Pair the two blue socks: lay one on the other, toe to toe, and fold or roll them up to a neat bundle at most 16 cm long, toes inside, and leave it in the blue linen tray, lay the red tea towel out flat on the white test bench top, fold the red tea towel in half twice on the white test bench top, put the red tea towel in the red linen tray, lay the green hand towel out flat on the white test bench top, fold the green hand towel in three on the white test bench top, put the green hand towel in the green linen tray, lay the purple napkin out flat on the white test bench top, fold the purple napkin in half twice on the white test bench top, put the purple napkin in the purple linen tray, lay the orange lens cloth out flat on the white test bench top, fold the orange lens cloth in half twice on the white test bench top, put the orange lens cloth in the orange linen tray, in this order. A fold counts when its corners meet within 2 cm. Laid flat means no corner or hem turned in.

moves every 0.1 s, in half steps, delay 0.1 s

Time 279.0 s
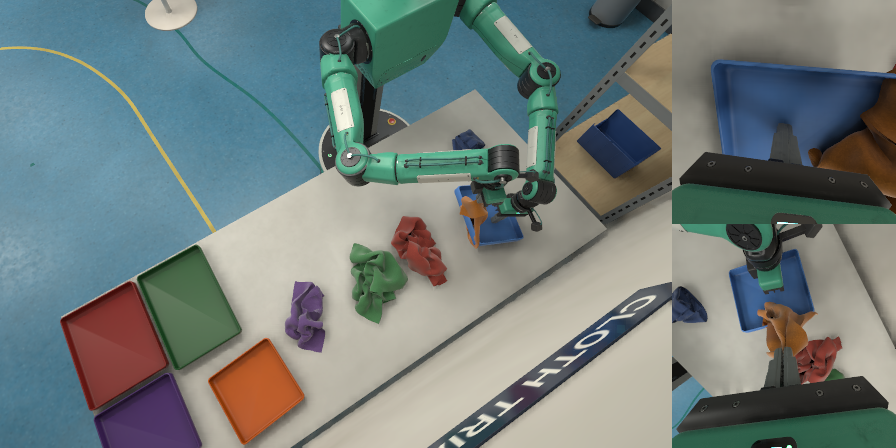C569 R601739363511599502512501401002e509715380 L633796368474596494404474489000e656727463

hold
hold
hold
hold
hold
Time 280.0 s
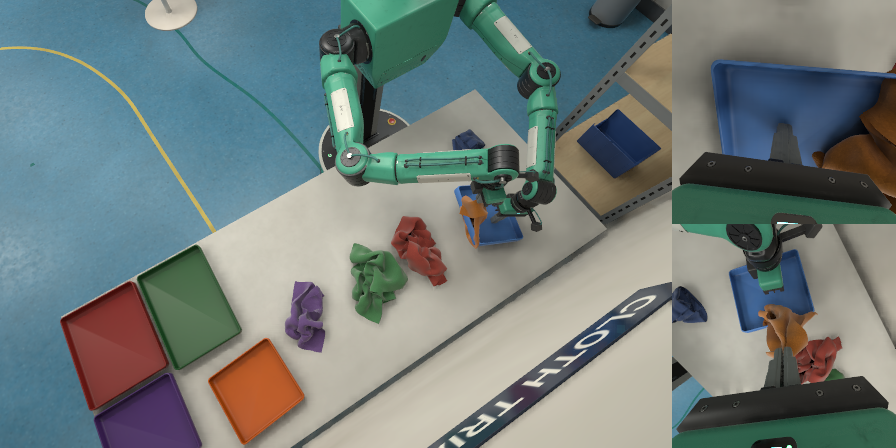C569 R601739363511599502512501401002e509715380 L633796368474596494404474489000e656727463

hold
hold
hold
hold
hold
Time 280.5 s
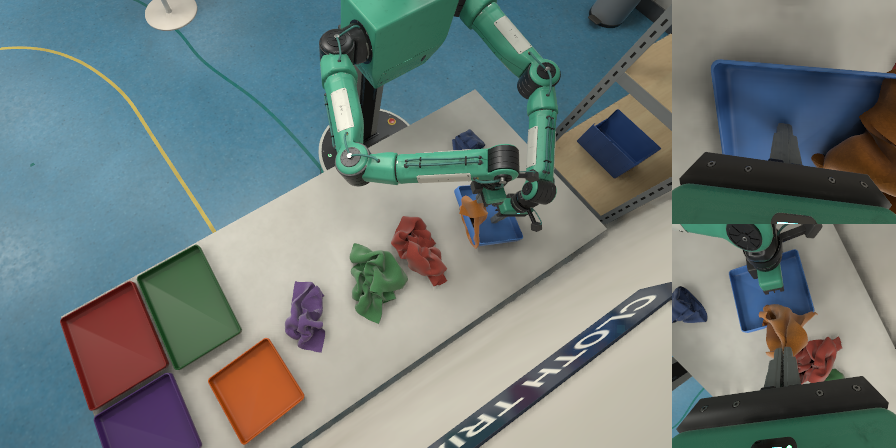C569 R601739363511599502512501401002e509715380 L633796368474596494404474489000e656727463

hold
hold
hold
hold
hold
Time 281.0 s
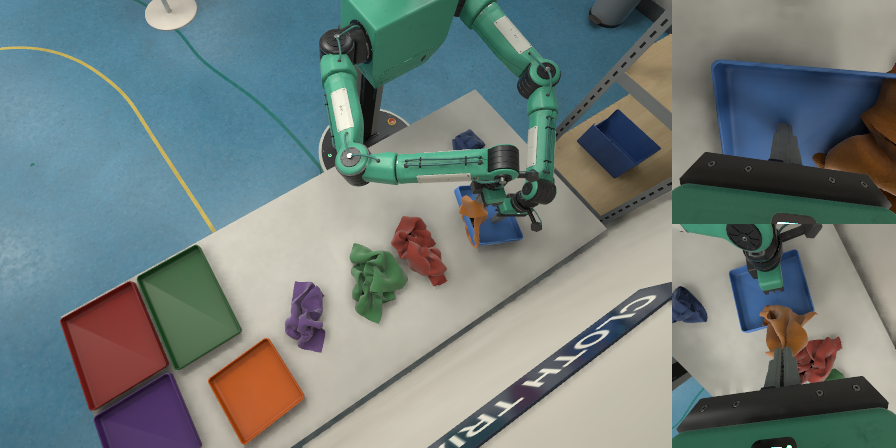C569 R601739363511599502512501401002e509715380 L633796368474596494404474489000e656727463

hold
hold
hold
hold
hold
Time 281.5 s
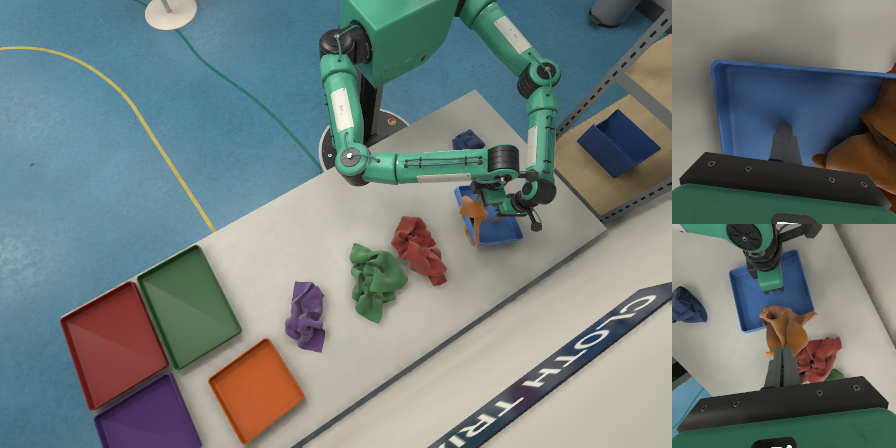C569 R601739363511599502512501401002e509715380 L633796368474596494404474489000e656727463

hold
hold
hold
hold
hold
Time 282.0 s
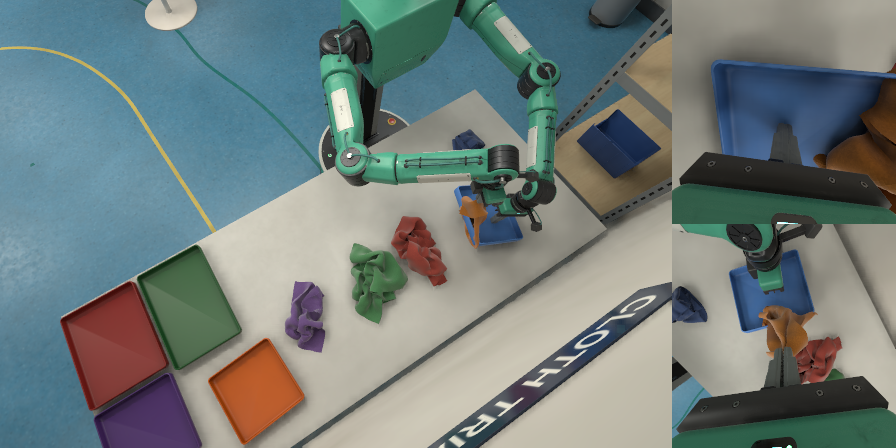C569 R601739363511599502512501401002e509715380 L633796368474596494404474489000e656727463

hold
hold
hold
hold
hold
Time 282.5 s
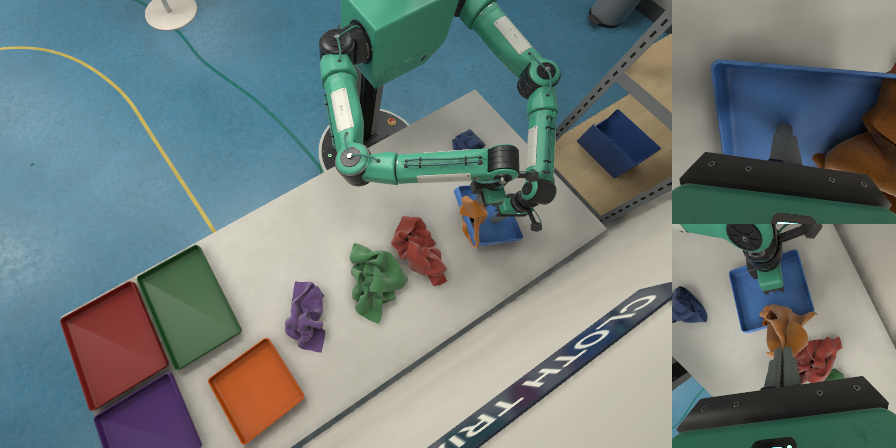C569 R601739363511599502512501401002e509715380 L633796368474596494404474489000e656727463

hold
hold
hold
hold
hold
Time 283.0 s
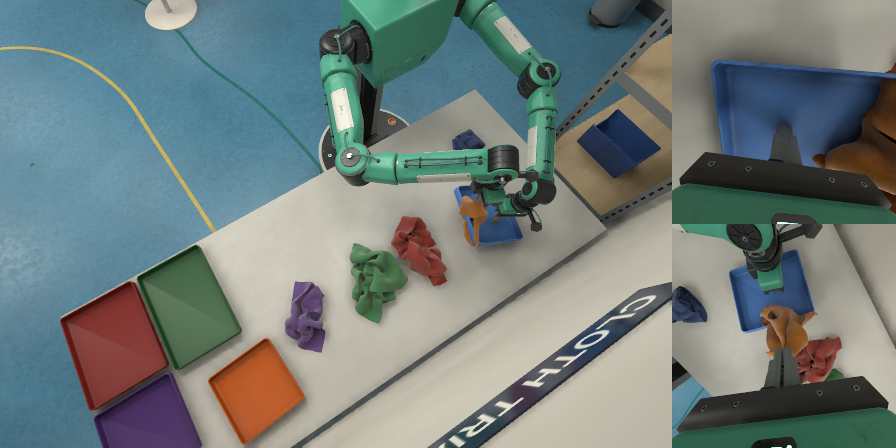C569 R601739363511599502512501401002e509715380 L633796368474596494404474489000e656727463

hold
hold
hold
hold
hold
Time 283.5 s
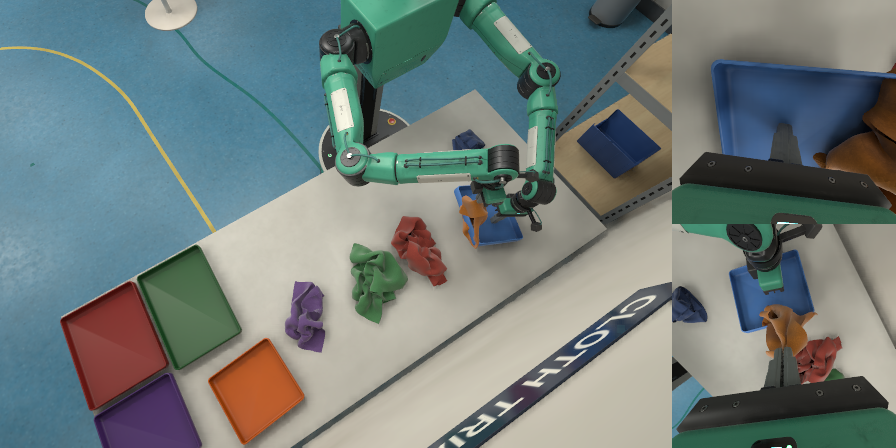C569 R601739363511599502512501401002e509715380 L633796368474596494404474489000e656727463

hold
hold
hold
hold
hold
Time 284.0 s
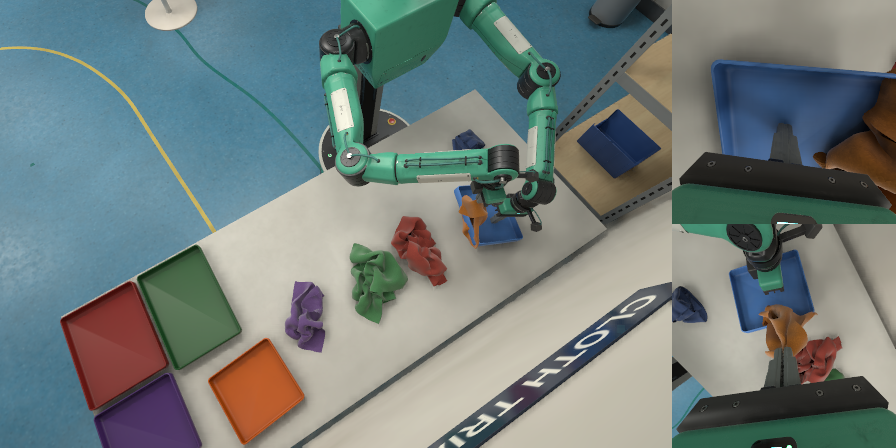C569 R601739363511599502512501401002e509715380 L633796368474596494404473489000e656727463

hold
hold
hold
R494486500
R490488498
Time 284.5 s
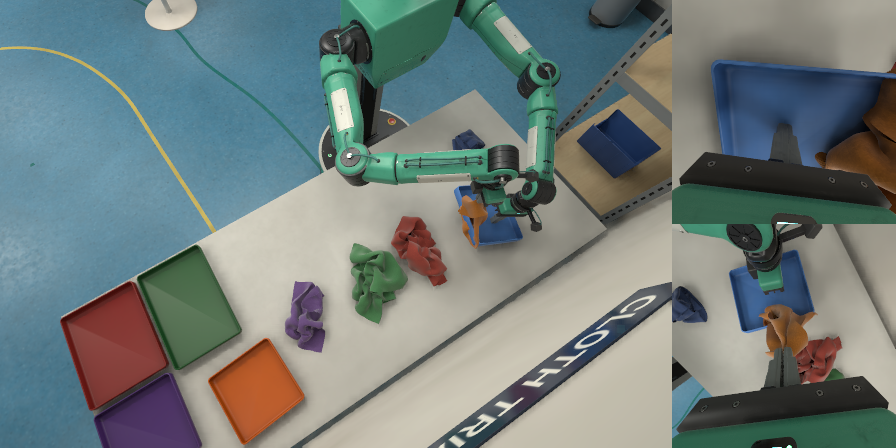C569 R601739363511599502512501401002e509715380 L633796368474596494404473489000e656727463

R484490498
R482490498
R478492496
R478492498
R482490498
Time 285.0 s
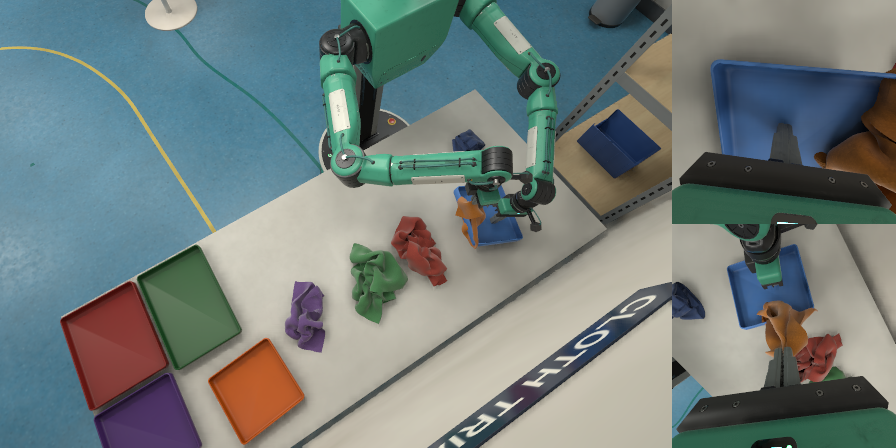C569 R597741362511599502513501401002e504717379 L633796368474596494404474489000e656727463

R486488498e488496498 Le486520494
Re494494500
R494484500
hold
hold
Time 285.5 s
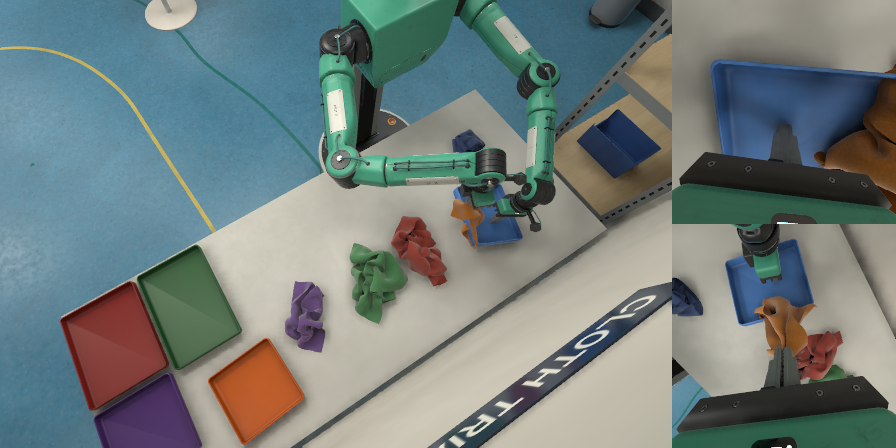C569 R595741362511599502513501401002e502717379 L633796368474596494404474489000e656727463

hold
hold
hold
R494486500
R490488498
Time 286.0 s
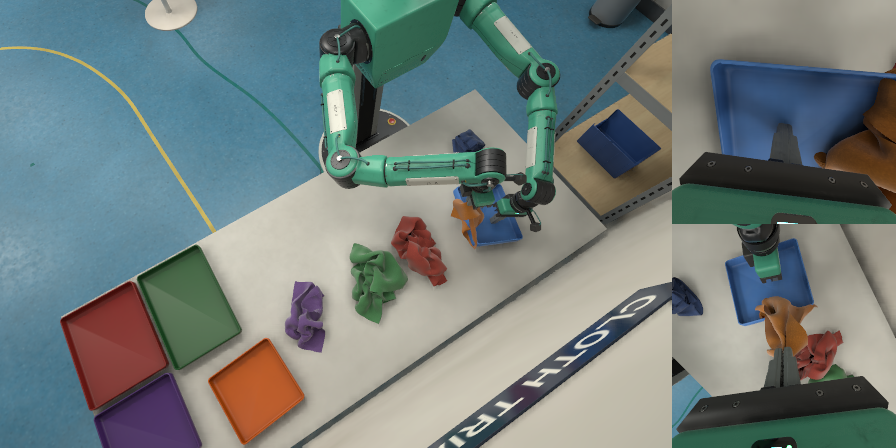C569 R595741362511599502513501401002e502717379 L633796368474596494404474489000e656727463

R484490496
R478492496
R476494496
R476494496
R480492496
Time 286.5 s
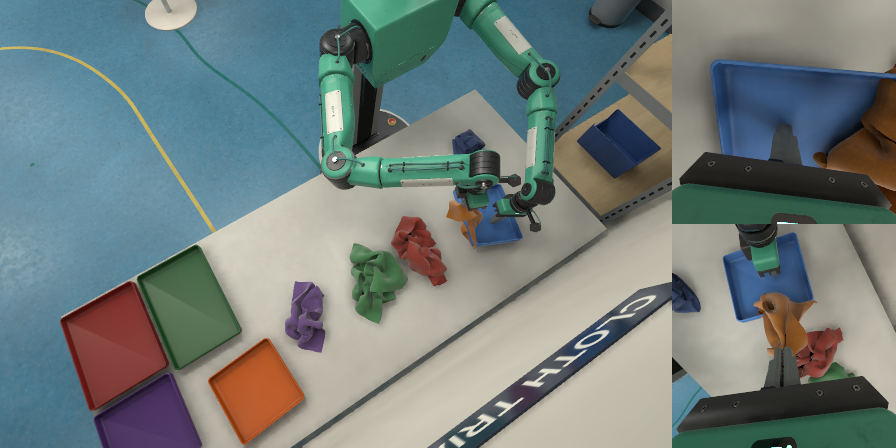C569 R591743361512599502513501401002e498719379 L633797368474596494404474489000e656727463

R484490498
R488488498
hold
hold
hold
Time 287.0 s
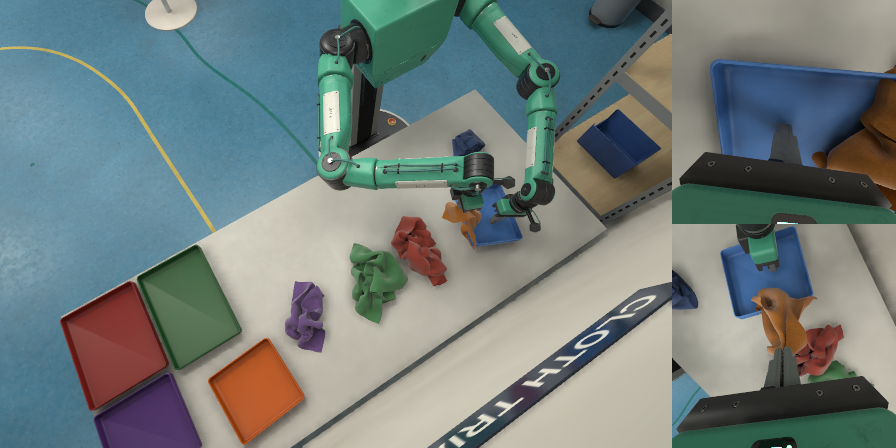C569 R589744361512599502513501401002e496720379 L633797368474596494404474490000e656727463

hold
hold
hold
R490488500e496494500
R486490500e490496500 Le488520496
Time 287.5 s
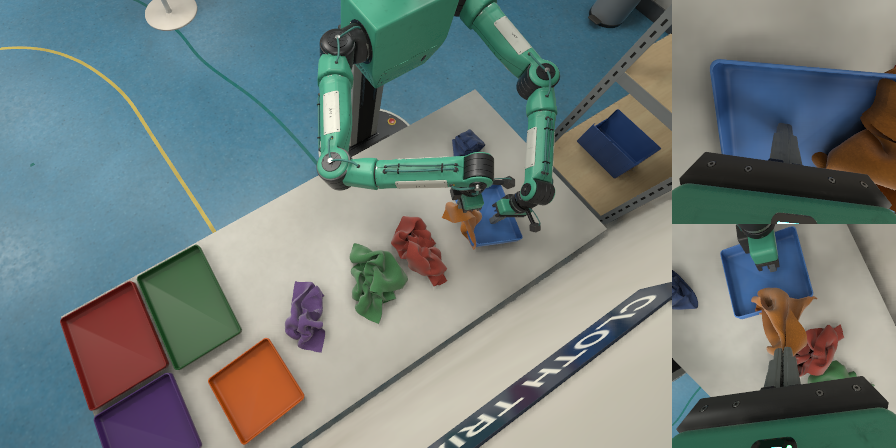C569 R589744361512599502513501401002e496720379 L633797368474596494404474490000e656727463

R482494498e488492500
R478496496
R476500496
R476500498
R480496498
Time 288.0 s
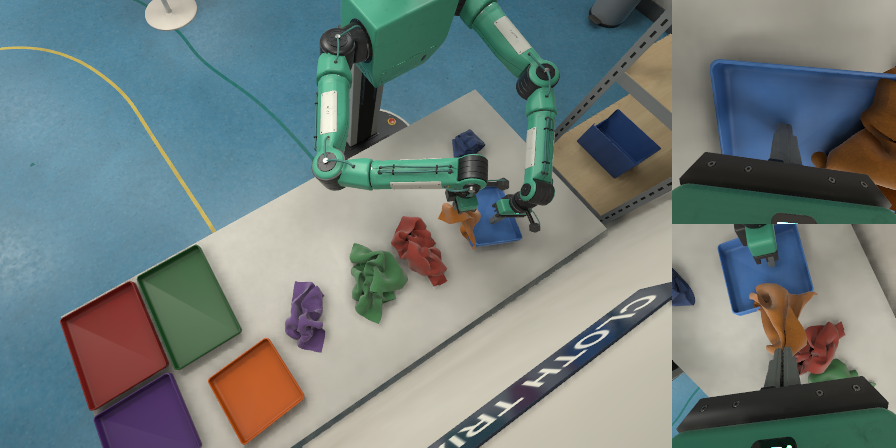C569 R585747361512599502513501401002e491721379 L632797368475597494404474489000e655727463

R482494498
hold
hold
hold
hold
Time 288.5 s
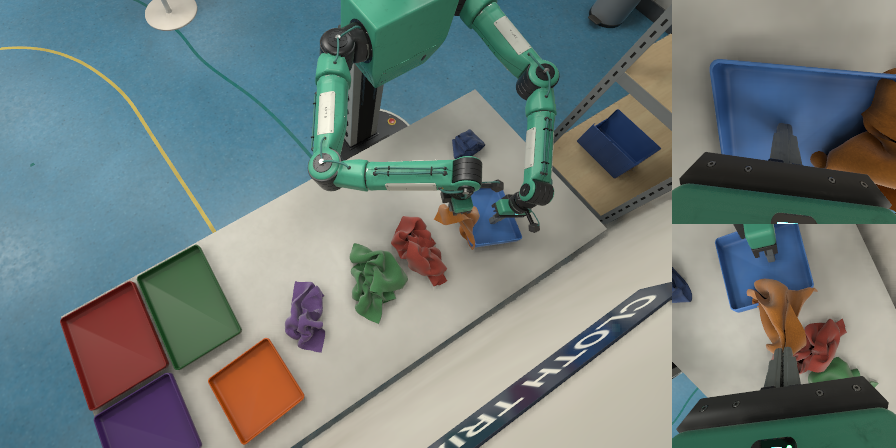C569 R583748361512599502513501401002e490721379 L632797368475597494404474489000e655727463

hold
R490490498
R486494498
R480498498
R478502498
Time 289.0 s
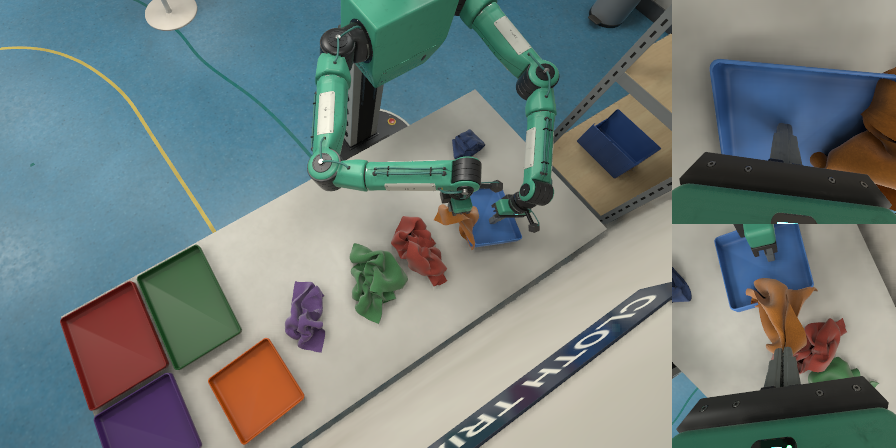C569 R582749361512599502513501401002e488722379 L632797368475597494404474489000e655727463

R476504496
R476504496
R478500498
R482496498
R486494498
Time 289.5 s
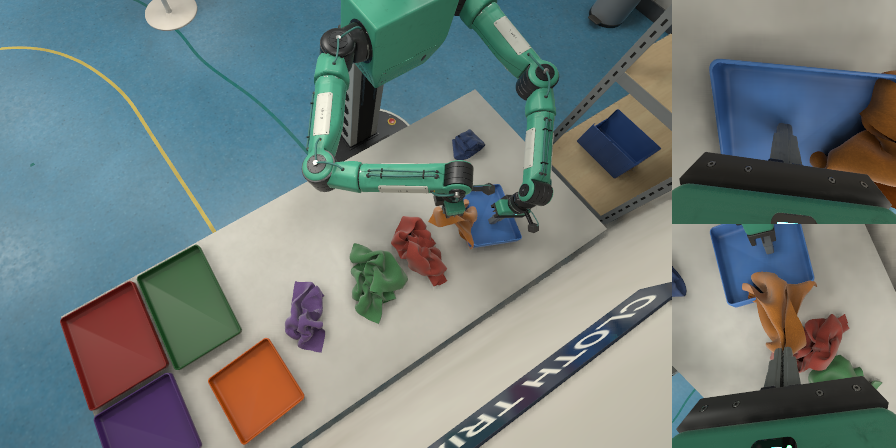C569 R579753360513599502513501401002e485724380 L632798368475597494404475490000e655727463

hold
hold
hold
hold
hold
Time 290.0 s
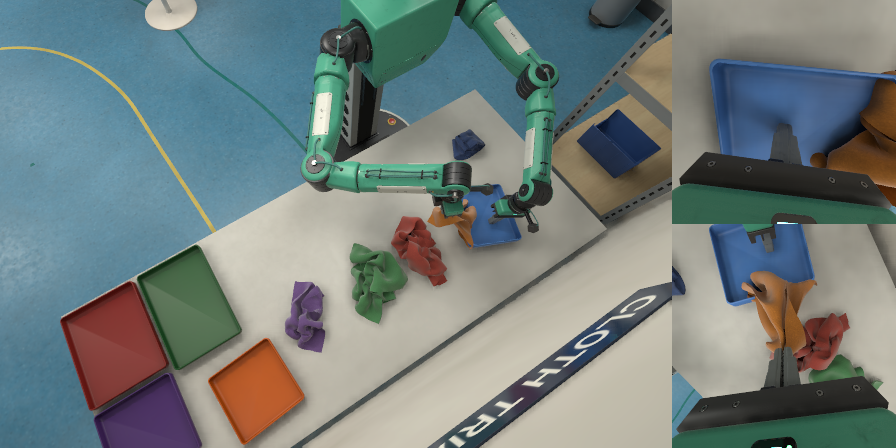C569 R578753360513599502513501401002e484724380 L632798368475597494404475490000e655727463

hold
R486494496
R482498496
R478504496
R476506496
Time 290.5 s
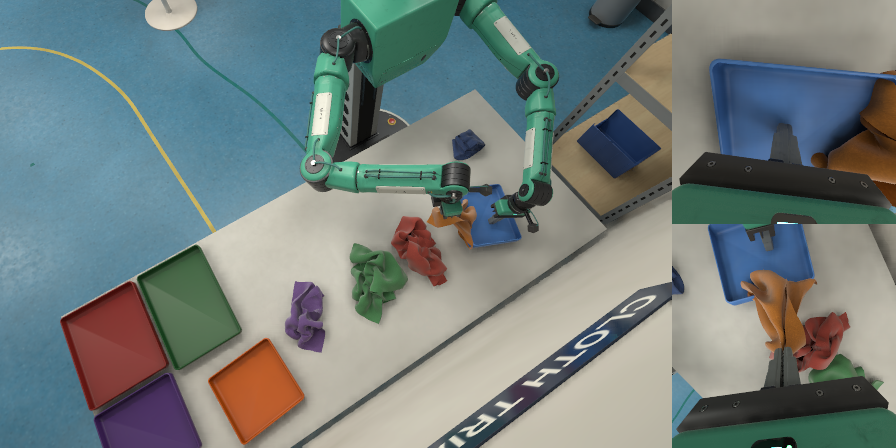C569 R577754360513599502513501401002e483724380 L632798368475597494404475490000e655728463

R478504496
R480500498
R484496498
hold
R488492498
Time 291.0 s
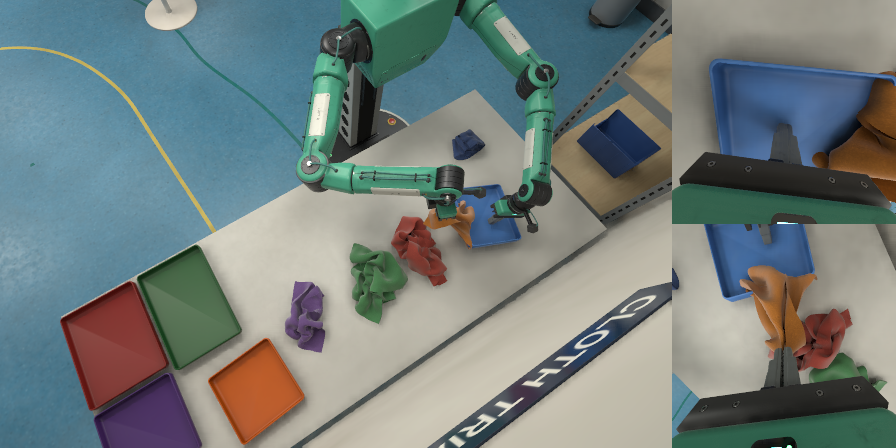C569 R575757360513599502513501401002e480726381 L632798368475597494404474490000e655728463

hold
hold
hold
hold
R486494498
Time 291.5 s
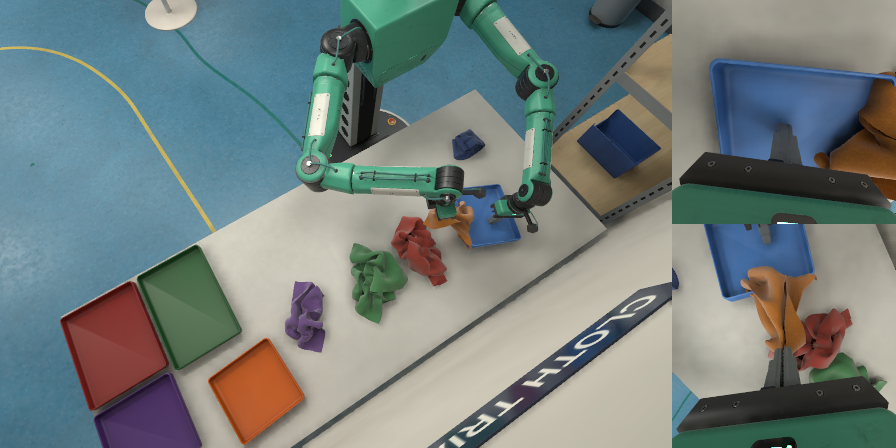C569 R575757360513599502513501401002e480726381 L632798368475597494404474490000e655728463

R484498500
R480502500
R478504500
R480502500
R482498500
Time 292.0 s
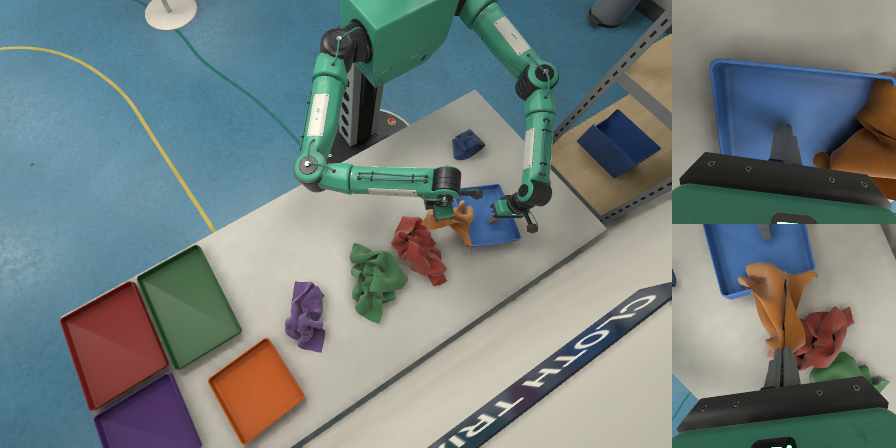C569 R573759360513599502513501401002e479727381 L632799368475597494404474490000e655728463

R484496500
hold
hold
hold
hold
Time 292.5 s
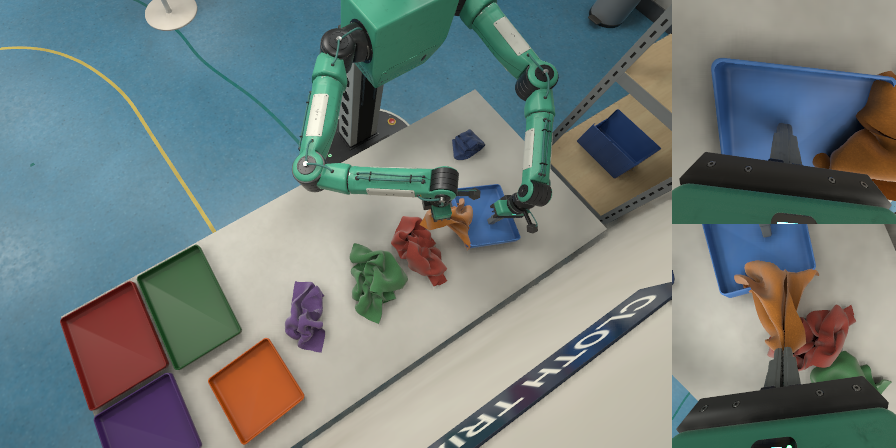C569 R573760360513599502513501401002e478727381 L632799368475597495404474489000e655728463

hold
R486496498
R482502498
R480504500
R480504500
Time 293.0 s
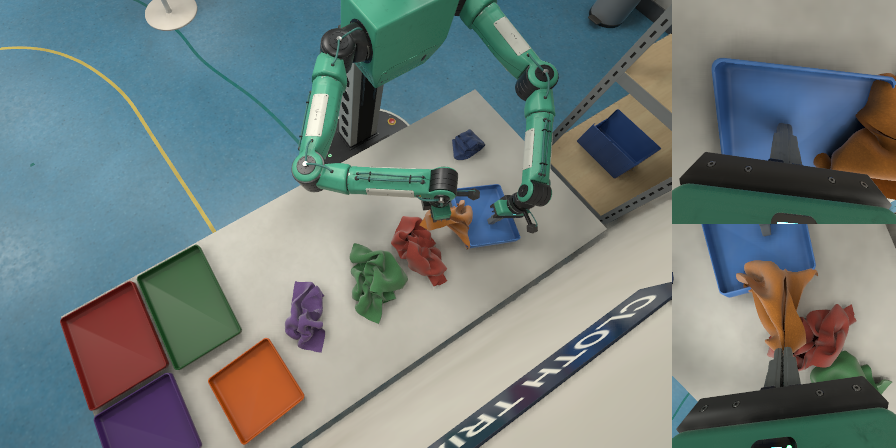C569 R572761360513599502513501401002e477728381 L632799368475597495404474489000e655728463

R482500498
hold
hold
hold
hold
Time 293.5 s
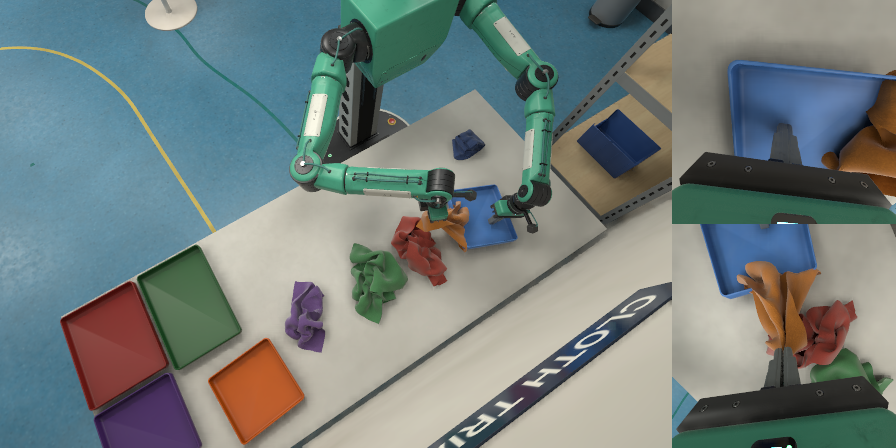C569 R570762360512599502513500401002e475728382 L633800369476597495404475489000e655728463

hold
hold
R490498502
R486500502
R482500502
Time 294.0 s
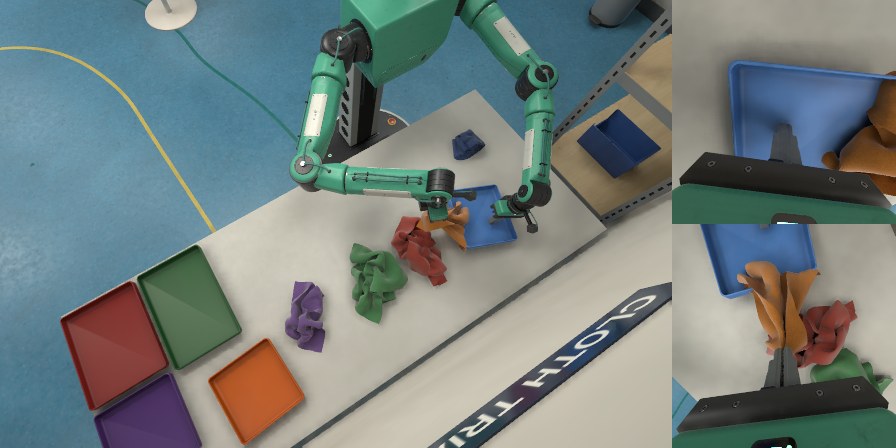C569 R570762360512599502513500401002e475728382 L633800369476597495404475489000e655728463

R478500504
R478498504
R480498502
hold
hold
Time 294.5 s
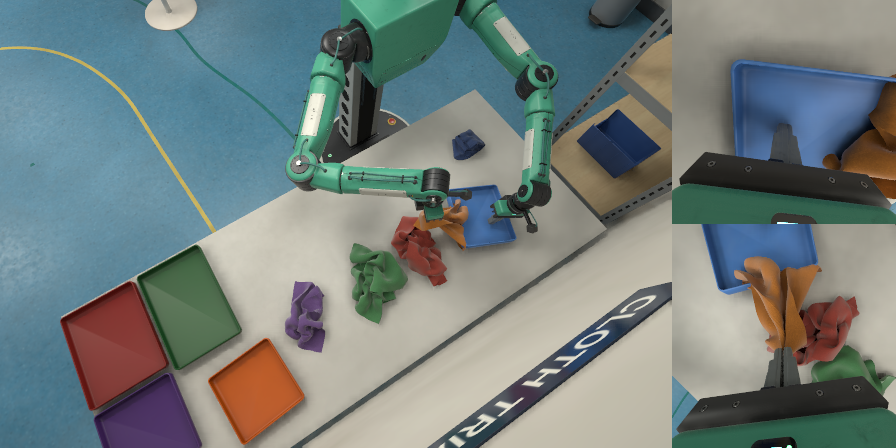C569 R567762361513599502513500401002e472728382 L632800369475597495404475489000e655728463

hold
hold
hold
hold
R488494500
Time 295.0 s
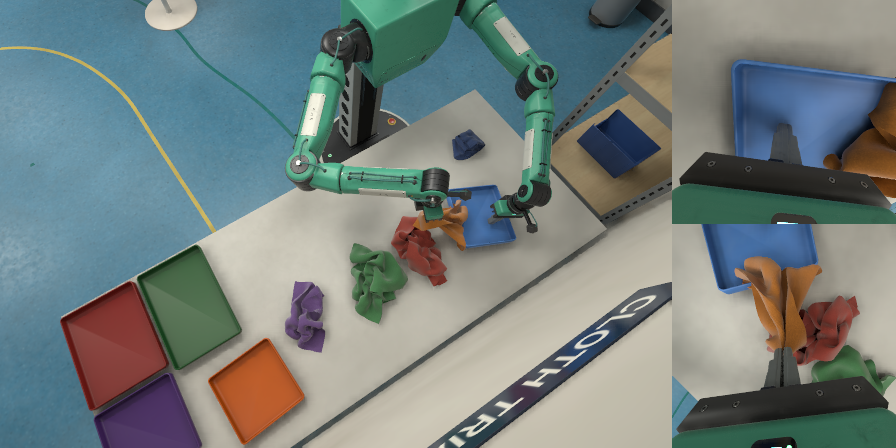C569 R567763361513599502513500401002e472728383 L632800369475597495404475489000e655728463

R486494500
R486494502
R484494502
hold
hold
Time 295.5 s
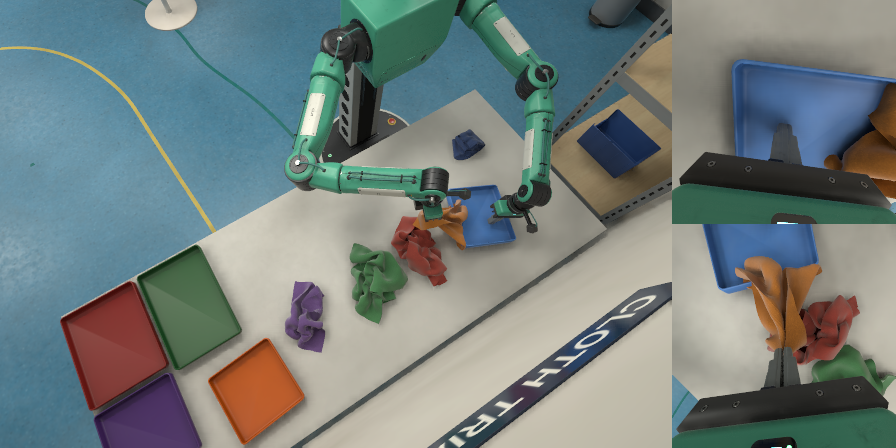C569 R567762361513599502513500401002e472728383 L632799369475597495404475489000e655728463

hold
hold
hold
hold
hold
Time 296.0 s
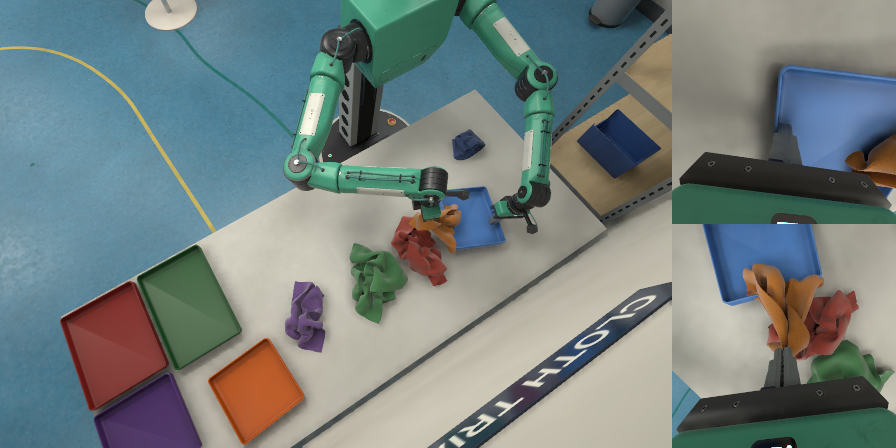C569 R565761361511599502512501401002e471728383 L634802369478597496403477489000e655729463

R498500504
R492500504
R488500504
R484500504
R486512504
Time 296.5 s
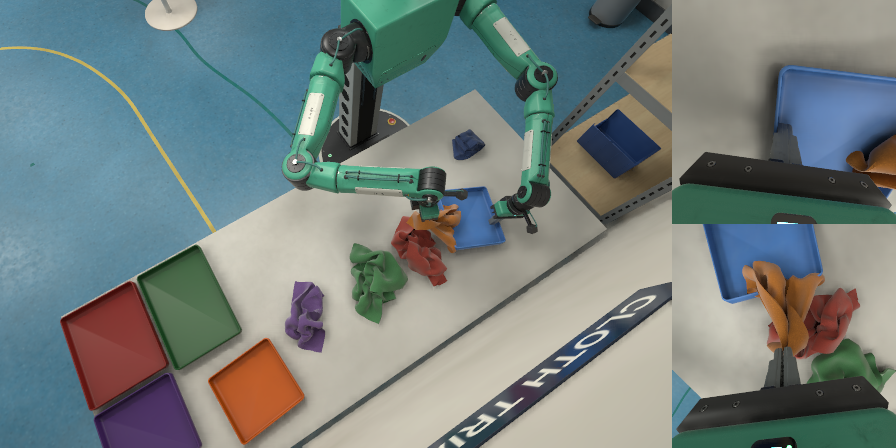C569 R563762361511599502512501401002e470728383 L634802369478597496403478489000e655729463

R490512502
hold
hold
hold
hold
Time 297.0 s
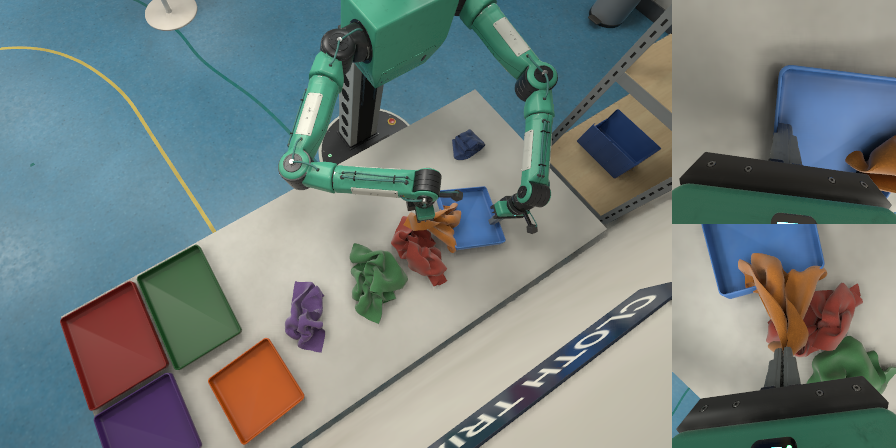C569 R561764361511599502512501401002e467729384 L634802369478597496403478489000e655729463

hold
hold
R496496502
R494496502
R490496504
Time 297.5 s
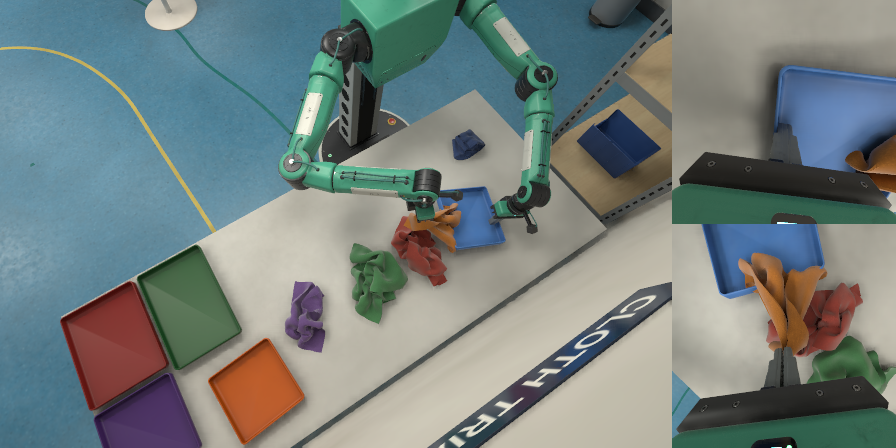C569 R561764361511599502512501401002e467728384 L634802369478597496403478489000e655729463

R488496504
R488494502
R490494502
hold
R496496502
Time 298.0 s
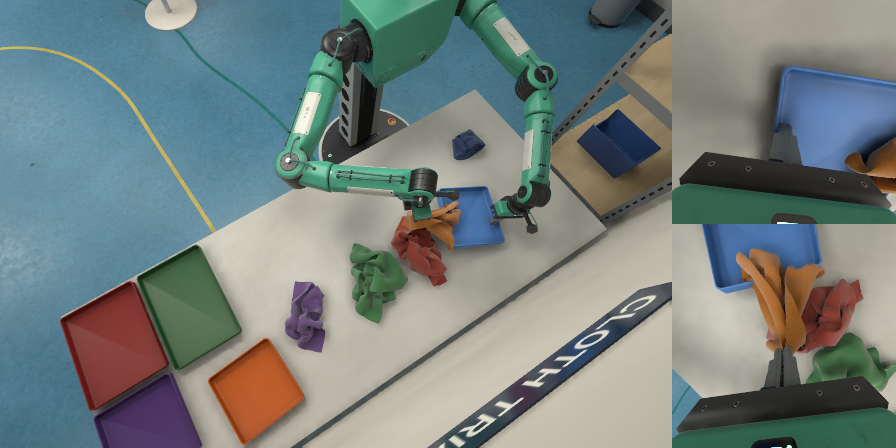C569 R558763361511599502513501401002e464728385 L634801369477597496403477489000e655729463

hold
hold
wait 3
R494494500
R492494496
R488492494
